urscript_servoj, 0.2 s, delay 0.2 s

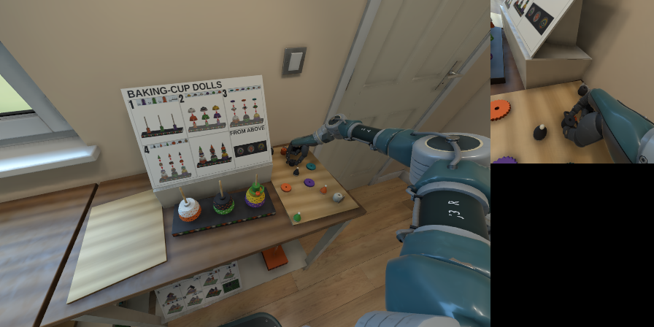R joints 97 58 -121 58 -27 58 119, 602 -363 793, -13 23 -96, 75 66 6, 10, tips 15 30 124, 15 65 126, 7 44 68, -10 40 60, -21 40 55. Torso joints 557. Base. Head -14 43. Camera 134 -26 1284, 71 -18 -69, -25 -97 0
servoj([1.7012, 1.0156, -2.1185, 1.0188, -0.4794, 1.0086, 2.0794])
rq_move(229)
set_thumb([0.015, 0.030, 0.124])
set_index([0.015, 0.065, 0.126])
set_middle([0.007, 0.044, 0.068])
set_ring([-0.010, 0.040, 0.060])
set_little([-0.021, 0.040, 0.055])
set_torso([0.557])
set_base([0.000, 0.000, 0.0000])
set_head([-0.2508, 0.7519])

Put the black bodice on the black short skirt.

servoj([1.7230, 1.0096, -2.1130, 1.0041, -0.4875, 1.0597, 2.0724])
rq_move(255)
set_thumb([0.016, 0.037, 0.123])
set_index([0.016, 0.058, 0.124])
set_middle([0.007, 0.044, 0.067])
set_ring([-0.010, 0.041, 0.059])
set_little([-0.021, 0.041, 0.054])
